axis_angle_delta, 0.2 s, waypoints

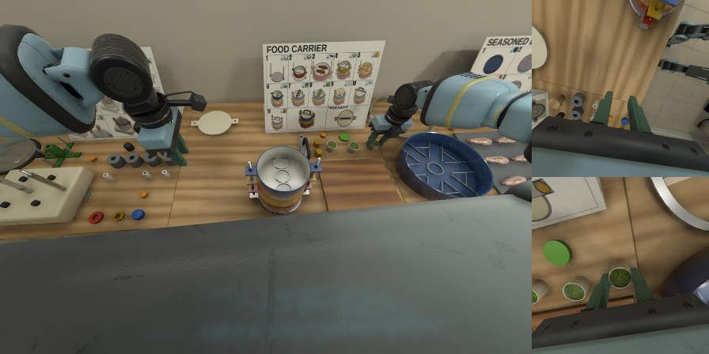R 556 -471 29, 0 0 -100, -4 -100 0, 37. L 432 173 202, 0 -1 -100, -100 0 0, 27. Base. Head -6 60. Camera 147 -7 558, 49 -5 -87, -10 -99 0

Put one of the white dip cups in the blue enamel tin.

right position: 0.1 -0.1 1.2; gripper: 3.3
base: 0.0 0.0 0.0
head: 0.1 -0.1
